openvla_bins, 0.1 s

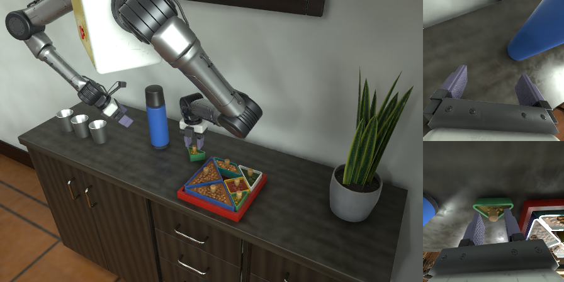R -67 9 1405, 1 83 56, 92 21 -33, 40. L -357 -101 1483, 60 47 65, 42 50 -76, 94. Base. Camera 1719, -2 -83 -56

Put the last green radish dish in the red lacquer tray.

128 132 130 128 128 128 109 128 128 128 128 128 128 255 128 128 128
